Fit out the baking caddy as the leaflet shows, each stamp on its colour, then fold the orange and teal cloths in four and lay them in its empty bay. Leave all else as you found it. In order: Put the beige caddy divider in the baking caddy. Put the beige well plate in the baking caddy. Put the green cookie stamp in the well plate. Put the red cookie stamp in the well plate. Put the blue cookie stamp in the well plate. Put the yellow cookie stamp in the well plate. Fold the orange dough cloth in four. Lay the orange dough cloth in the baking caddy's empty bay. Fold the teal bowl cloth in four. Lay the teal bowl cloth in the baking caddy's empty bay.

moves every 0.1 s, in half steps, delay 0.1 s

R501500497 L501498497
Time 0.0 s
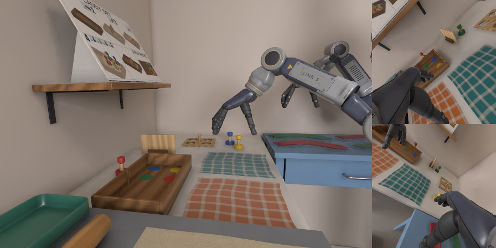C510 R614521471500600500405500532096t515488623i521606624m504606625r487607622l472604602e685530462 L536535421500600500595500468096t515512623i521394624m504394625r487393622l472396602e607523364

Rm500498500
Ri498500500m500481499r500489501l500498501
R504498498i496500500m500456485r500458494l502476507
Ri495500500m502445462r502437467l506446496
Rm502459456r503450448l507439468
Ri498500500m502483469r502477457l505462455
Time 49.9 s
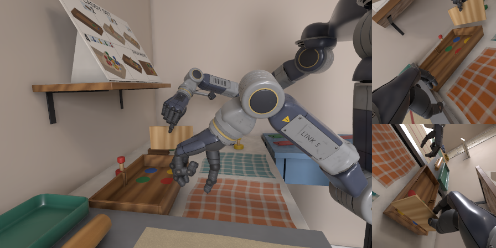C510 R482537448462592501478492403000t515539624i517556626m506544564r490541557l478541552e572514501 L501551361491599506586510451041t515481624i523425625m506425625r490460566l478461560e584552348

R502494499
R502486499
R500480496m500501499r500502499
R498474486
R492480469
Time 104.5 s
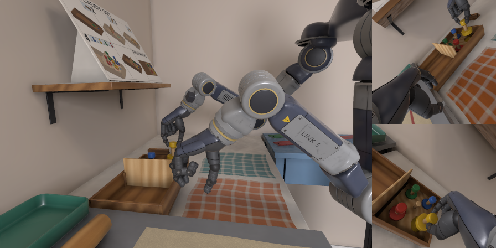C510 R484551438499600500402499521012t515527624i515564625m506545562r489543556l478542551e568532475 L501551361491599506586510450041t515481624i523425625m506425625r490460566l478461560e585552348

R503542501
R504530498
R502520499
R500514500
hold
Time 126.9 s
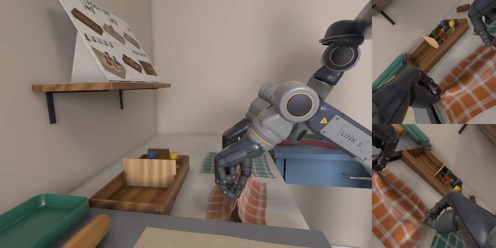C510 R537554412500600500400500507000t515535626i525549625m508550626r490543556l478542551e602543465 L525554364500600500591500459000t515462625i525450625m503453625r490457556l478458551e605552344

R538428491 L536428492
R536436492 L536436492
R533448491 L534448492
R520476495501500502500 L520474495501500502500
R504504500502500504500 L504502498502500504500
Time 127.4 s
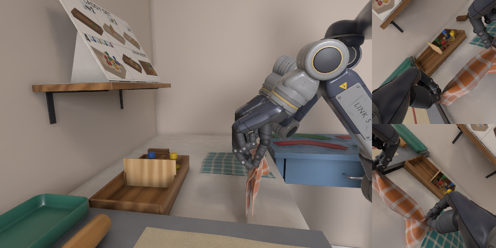C510 R545539410499600500400499507000t515535626i525549625m508550626r490543556l478542551e593539463 L533539362499600500591501459000t515462625i525450625m503453625r490457556l478458551e598551345

R488530503503500505500 L488530503501500506500
R475548508502500508500 L475548508502500508500
R467554509502500508500e545518514 L467552509502500508500
R463550511502500508500e536512514 L462550509502500508500
R459546511502500508500 L458548509502500508500
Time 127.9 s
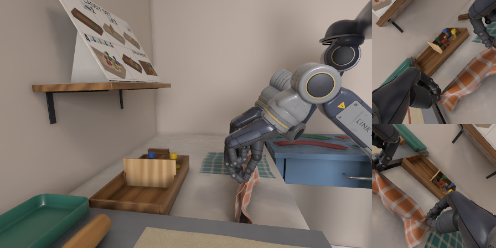C510 R537551412493600502401493507000t515535626i525549625m508551626r490543556l478542551e603543465 L525551364493600502591507459000t515462625i525450625m503453625r490457556l478458551e609552344

R457544512502500508500 L456546510502500508500
R457544512502500508500 L456544510502500508500
R457542512502500508500 L457542512502498508500
R459538511501500506500 L459538511502500508500
R461534512501500506500 L460534510501500506500
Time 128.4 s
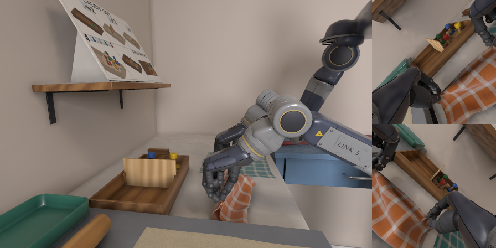C510 R524563415487599504401487507000t515535626i525549625m508551626r490543556l478542551e607545466 L512563367487599503590514459000t515462625i525450625m503453625r490457556l478458551e609552344

R461532512 L462532509501500506500
R465530510500500504500 L464528508
R473522509e493496508 L472522507502500504500
R483512506 L482514504
R493504503501500502500
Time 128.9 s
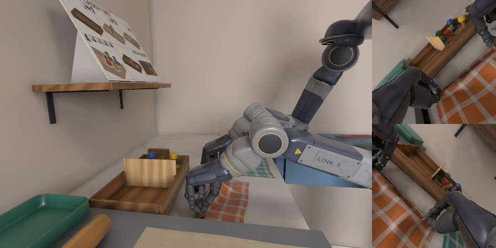C510 R515570417484599504402484507000t515535626i525549625m508551626r490543556l478542551e605544467 L503570369484599504590517459000t515462625i525450625m503453625r490457556l478458551e605552344

L500500500
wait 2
Rt502523492 Lt502480493i497509497
R502498499t501513495i499498499m498498497r500499502l501499501 L502498499t501489495i498501499m503499498r500501502l500501501
Rt500495498i501514501m499514499r500499504l501499503 Lt500508499i500485501m503485501r500502506l501503503
R503496501t500483499i501524500m499520499r500497508l501498507 L502496499t499520499i499476500m502474501r500503507l501503508
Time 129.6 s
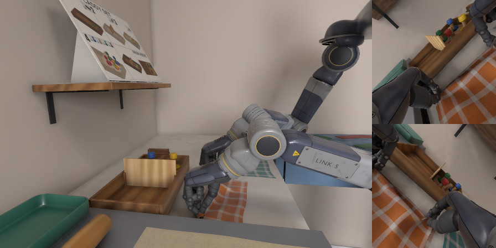C510 R515570417484599504402483507000t515536625i525551626m508552626r490543557l478541552e605544467 L503570369484599504590517460000t516461625i525448626m505450625r490458557l478459551e605552344

R503494501t500478500i499521500m499523500r500499505 L502494499t499524500i500477499m501478500r500501507
R503490501t500485500i499516499m499515500l500499504 L503490501t499516500i499485499m500484499l500500505
R504478503i498507499r500500502l500500502 L503478501t500506500m500493500r500500502
R507468510t500499500r500499503 L504468503500504500500i500498500r500500502
R517470532499500498500l500500501 L508468507498514501500r500500501
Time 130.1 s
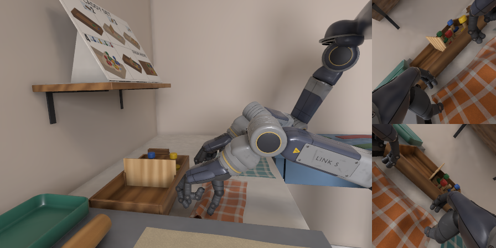C510 R516567418484599504402483507044t515517624i524576625m506577625r490541564l478540559e604544468 L503567369483599504590517459045t515483624i524423625m506423625r490460565l479461559e604552344

R526478554498500496500 L512478512497522499500
R536490571498500496500e556514515 L517488516496530497500
R542496582499500494500e569516509 L519496517496534497500
R543500586499500494500e573516494 L519498517496534497500
R543500586499500494500 L518498518496536497500
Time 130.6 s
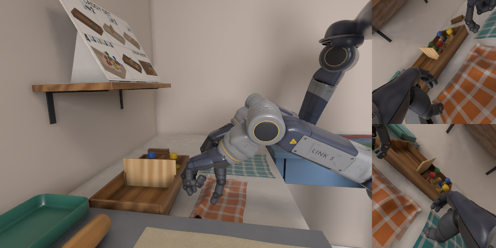C510 R524563436487599503401487507045t515517624i523577625m506577625r490540566l478540559e621548469 L507563373486599505577514438045t515483624i524423625m506423626r490460566l479461559e600551344

R543500586499500494500 L518500518498536496500
R543500586499500494500 L519500517498534496500
R543502586498500492500 L519500517496534497500
R543502586500500491500e527504487 L519500517496536497500
R543500586501500493500e522502494 L518500518496536497500
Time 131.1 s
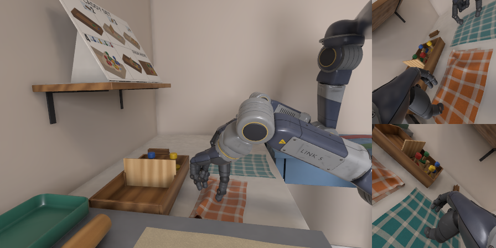C510 R536563459493600501400493507045t515517624i523577625m506577625r490540566l478540559e635551461 L512563378491599506552510415045t515483624i524423625m506423626r490460566l479461559e594550344

R543500586499500494500e516500501 L518500518496536497500
R543500584499500494500e512496512 L519498517496536497500
R542500582499500494500 L519498517498534496500
R534500566499500494500 L519500517498534496500
R524500546 L518500518496536497500
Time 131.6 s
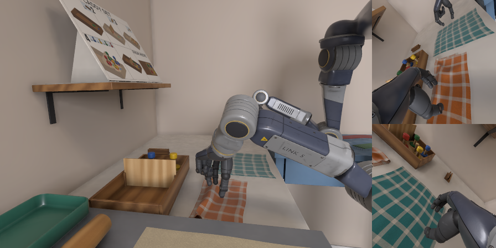C510 R547563482498600500400498507045t515517624i523577625m506577625r490540566l478540559e638550463 L517563383495600506520506402045t515483624i524423625m506423626r490460566l479461559e587549344

R514500524 L518500518496536497500
L519500517496534497500
L519500517496534497500
R502498499 L519498515496534497500
L512498512499526498500
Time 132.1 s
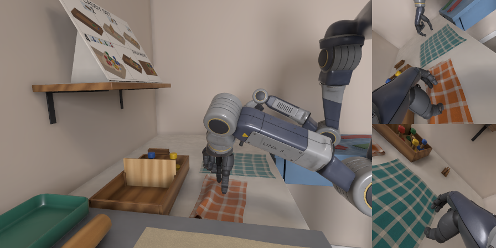C510 R550564487500600500400500507045t515517624i523577625m506577625r490540566l478540559e639550464 L522564388499600503486503401045t515483624i524423625m506423626r490460566l479461559e580546345

L509500509499516498500
L506500504
L504498500500502500500
hold
hold
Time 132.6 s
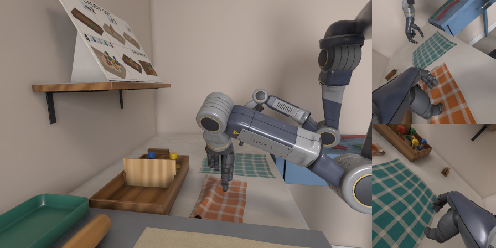C510 R550564487500600500400500507045t515517624i523577625m506577625r490540566l478540559e639550464 L523564390500600502476502403045t515483624i524423625m506423626r490460566l479461559e579545346

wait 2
L496516500500502500500
L491534500500504500500
L491538500500504500500
L494534501500504500500
L498526501
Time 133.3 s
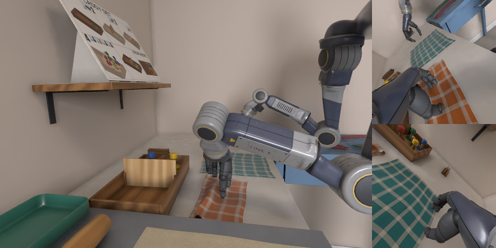C510 R550564487500600500400500507045t515517624i523577625m506577625r490540566l478540559e639550464 L522570390501600502473502404045t515483624i524423625m506423626r490460566l479461559e579545346

L502516499
L502506499
hold
hold
Lt500496500i500504500m500505500
Lt500495500i500505500
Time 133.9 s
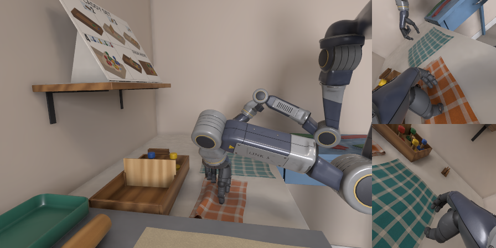C510 R550564487500600500400500507045t515517624i523577625m506577625r490540566l478540559e639550464 L521573390500600502473502404045t515483624i524423625m506423626r490460566l479461559e579545345

Li500505500m500505500
Li500505500m500506500
Lt500496500i500505500
Lt500495500i500505500m500506500
Li500505500m500506500
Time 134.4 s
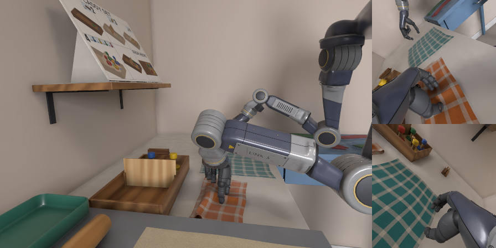C510 R550564487500600500400500507045t515517624i523577625m506577625r490540566l478540559e639550464 L521573390500600501473501404034t515481624i524431625m506431626r490460566l479461559e579545345

Lt500495500i500505500m500506500
Lt500494500i500505500m500506500
Lt500494500i500505500m500506500
Lt500494500i500505500m500506500
Lt500493500i500505500m500506500
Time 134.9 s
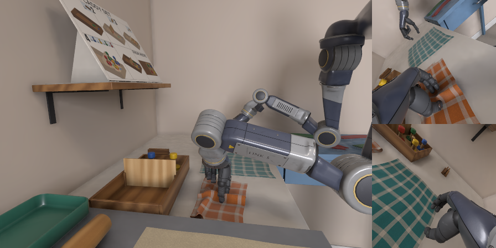C510 R550564487500600500400500507045t515517624i523577625m506577625r490540566l478540559e639550464 L521573390500600501473501404021t515476625i524439625m506440626r490460566l479461559e579545345

Lt500493500i500505500m500506500
Lt500492499i500505500m500506499
Lt500492499i500505500m500506499
Lt500492500i500506500m500506500
Li500506500m500505500
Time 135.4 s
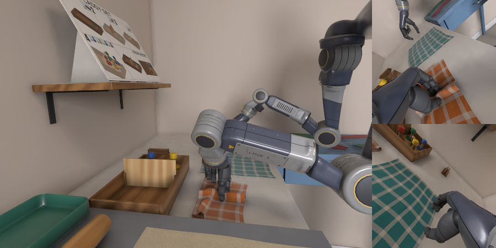C510 R550564487500600500400500507045t515517624i523577625m506577625r490540566l478540559e639550464 L521573390500600501473501404006t515469625i524446626m506449625r490460566l479461559e579545345

Lt501499499i499506498
Lt501489497i498506498m500505497
Lt502482495i498506498m499508496r500500497l500500498
Lt502476493i498506498m499510495l501500497
L502496499r500500497
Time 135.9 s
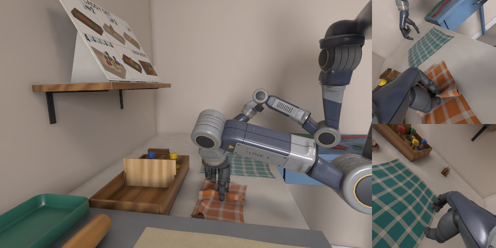C510 R550564487500600500400500507045t515517624i523577625m506577625r490540566l478540559e639550464 L521573390500600502473502404000t514467625i523453625m506452626r490460564l478461558e579545345

L503486501r500500497l501499497
L503472501i497508497r500500497
L502462499r500500497l500500498
L502466499r500499497l500500498
L502476499l500500498
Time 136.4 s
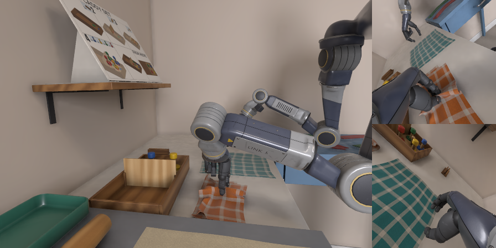C510 R550564487500600500400500507045t515517624i523577625m506577625r490540566l478540559e639550464 L521567391500600502473502404000t515466625i523453625m508452626r490460560l479460554e577544346

L501488497r500499498l500499498
Lr500499498l500499498
hold
Lr499499499l500499499
L502496499r499499499
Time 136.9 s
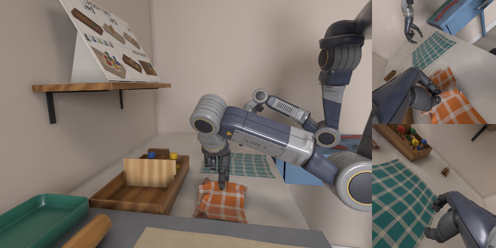C510 R550564487500600500400500507045t515517624i523577625m506577625r490540566l478540559e639550464 L521565390501600502473502404000t515466625i523452625m508452626r490458557l478459551e576544346

L502484499
L502466499r500499499
L502442499
L502422499500498500500
L502416499500492500500e465478497
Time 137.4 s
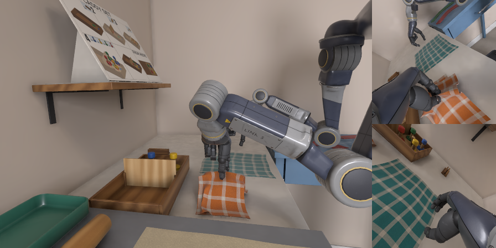C510 R550564487500600500400500507045t515517624i523577625m506577625r490540566l478540559e639550464 L521553390500600502473502404000t515466625i523452625m508452626r490457556l478458551e572541347

L502422499500484500500e467480483
L499436498500474500500e476484474
L496450495499466498500e483488470
L492464493500464500500e489492468
L488478493500464500500e497498475
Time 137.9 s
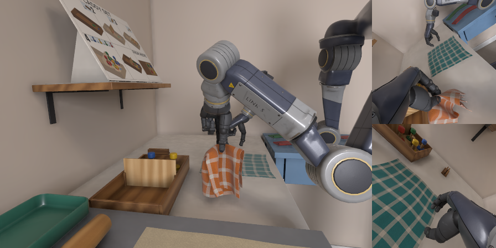C510 R550564487500600500400500507045t515517624i523577625m506577625r490540566l478540559e639550464 L520536390500600501499501400000t514466625i523453625m508452626r490457556l478458551e566537340

L485484492500464500500
L485486492500464500500
L485486492500462500500
L485486492500464500500
L487486491500464500500
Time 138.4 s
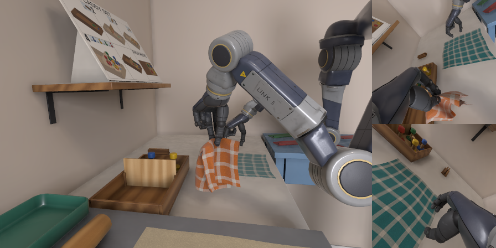C510 R550564487500600500400500507045t515517624i523577625m506577625r490540566l478540559e639550464 L515533388500600501533501406000t514466625i523453625m508452626r490457556l478458551e567538339

L485486492500464500500
L485486492500464500500
L484484490498464501500
L484484490498462501500
L485486492500462500500
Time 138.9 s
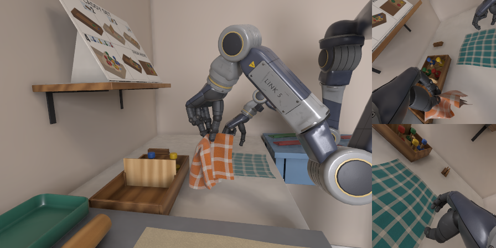C510 R550564487500600500400500507045t515517624i523577625m506577625r490540566l478540559e639550464 L510529385500600501564501423000t513466625i523453625m508452626r490457556l478458551e566537340

L485486492500464500500
L485486492498464501500
L480486492498464501500
L474490492500466500500
L461496497500470500500
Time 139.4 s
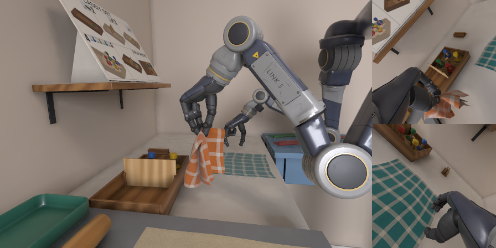C510 R550564487500600500400500507045t515517624i523577625m506577625r490540566l478540559e639550464 L504526383500600501586500450000t513466625i523453625m508451626r490457556l478458551e563536342

L447502501498474501500
L439504503498476501500
L436504502501476502500
L436504502501476502500
L441504502501476502500
